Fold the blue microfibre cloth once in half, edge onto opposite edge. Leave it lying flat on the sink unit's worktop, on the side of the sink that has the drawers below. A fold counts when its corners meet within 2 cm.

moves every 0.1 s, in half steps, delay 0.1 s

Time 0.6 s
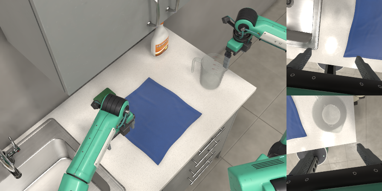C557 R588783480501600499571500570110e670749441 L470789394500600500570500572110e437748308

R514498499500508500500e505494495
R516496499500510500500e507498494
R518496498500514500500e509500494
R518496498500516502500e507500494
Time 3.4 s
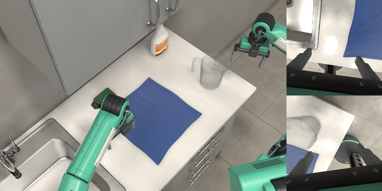C557 R601794480490599490597507477110e680769436 L471789395500600500570500572110e437747308

R476496493498518498500e477512519 Le503502504
R474496493500516498500e478510521
R476494495500514498500e479504517 Le503502504
R478492494499514496500e479502519
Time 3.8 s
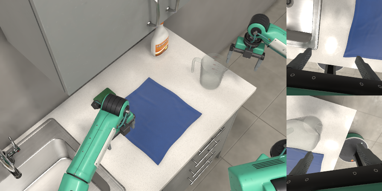C557 R596794479491599490594505466110e677771439 L471789395500600500570500572110e437747308

R478488494501514496500e479500519
R478490492502514498500e480494514 Le503498504
R480490494502512498500e480494512
R483486495504512497500e480494514
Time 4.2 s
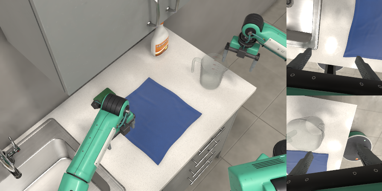C557 R591793478493599491590503456110e673770442 L471789395500600500570500572110e437747308

R485486495503512495500e484488511 Le499510504
R487486495503510495500e482488510
R487486495504510497500e484490510
R489486494504510497500e485488507
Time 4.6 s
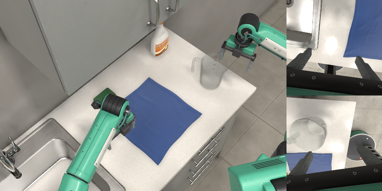C557 R588790478495600494586501448110e670768444 L471789395500600500570500572110e437748308

R491486496504510497500e487486507
R491486496504510497500e489488506
R493486495504508497500e487488507
R493488497504508497500e489490506
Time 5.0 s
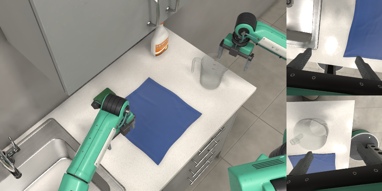C557 R586788478497600497581501442110e668765445 L471789395500600500570500572110e437748308

R495488497502506498500e487490507
R497490496502506498500e493488504
R497492496502506498500
R497492496502504500500
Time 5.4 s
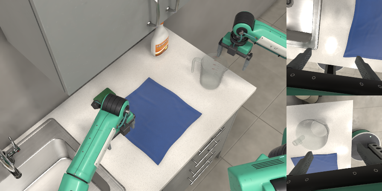C557 R584786478499600498578500438110e666763446 L471789395500600500570500572110e437748308

R497492496502502500500
R499494496502502500500
R499496496
hold
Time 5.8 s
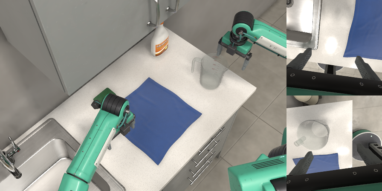C557 R584785477500600500577500436110e666763446 L471789395500600500570500572110e437748308

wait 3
R499496494
R501494494
hold
hold
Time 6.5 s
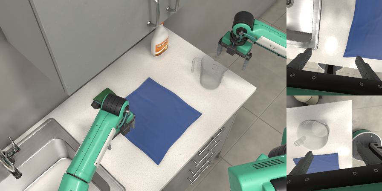C557 R584784477500600500576500436110e666763446 L471789395500600500570500572110e437748308

R499498494500500500487 L501500496500498500487
R494502491 L507502496500492500500
R487506484500500500480 L515506495500484500478
R477512476 L525512495500470500500
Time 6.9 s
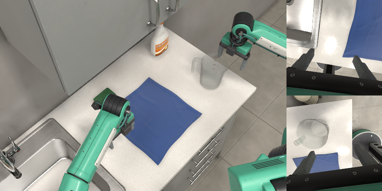C557 R583785476500600500576500435087e666763446 L472789394500600500566500575087e437748309

R469518470502500500487 L536518495500460500487
R464528465 L542524493502452500500
R461536461500500500487e482498510 L548532494502446500487
R459542459e480496510 L548538494500444500500e508502519
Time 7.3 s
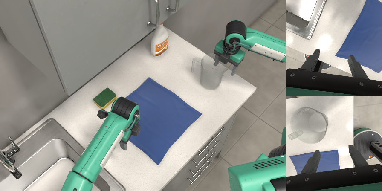C557 R576790470500600500576500435061e663763447 L480794394500600501539499592061e438748310

R459546459500500500487 L548544494500444500487e508504519
R461552459 L547548492500444500500e508508521
R461558461500500500487 L547552492500444500487
R462562463 L546556495500444500500
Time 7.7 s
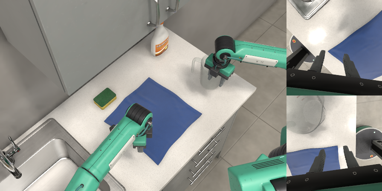C557 R567802461501600500576500436034e659763450 L490805393500600500497500600035e439749314

R464566465 L544560495502444500500
R466572466 L540564494502444500500
R467574468 L538568494500446500500
R472572471e472510512 L532568496500448500500
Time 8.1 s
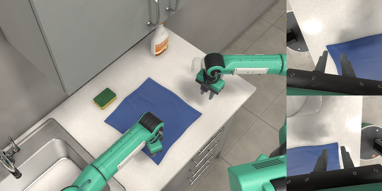C557 R560817454501600500576500435032e653766452 L500819393500600500456500590033e441754320

R477570476 L527564494500452500500
R482560481 L521554494502460500500
R489552484 L515546495502470500500
R492536489 L510532498500480500500
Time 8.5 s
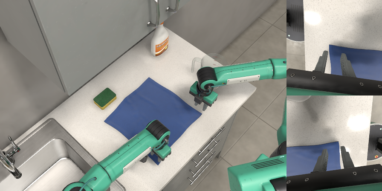C557 R555832450501600500576500435032e648769455 L505833392500600500429500571033e443760325

R494522493 L505522497500488500500
L504510497500494500500
hold
hold
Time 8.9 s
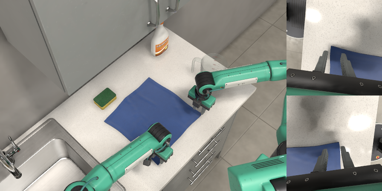C557 R554837449500600500576500436032e646771455 L506837393500600500424500564033e444763326

R502498498 L499498496502500500500
hold
hold
hold
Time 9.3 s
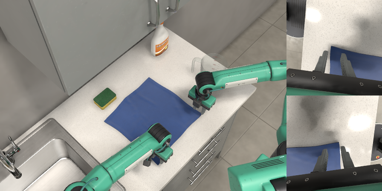C557 R554837449500600500576500436032e646771455 L506837392500600500424500564033e444763326

hold
L502496498
R499498496 L501496496
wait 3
R498504500 L496504499
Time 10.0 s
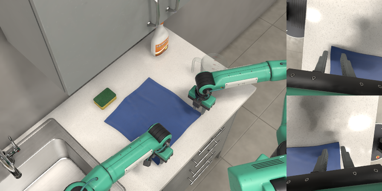C557 R554837449500600500576500436032e646771455 L506837392500600500424500564033e444763326

R495514503 L488514500
R491524504 L482524502
R491526504 L484528499
R494522501 L489524498498500500500
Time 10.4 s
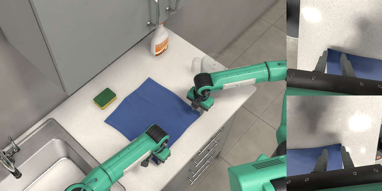C557 R553841450500600500576500435032e645772456 L503841393500600500423500564033e443765325

R498518498 L496518499
R500512498 L498512498500500500500
R500508498
L500506498
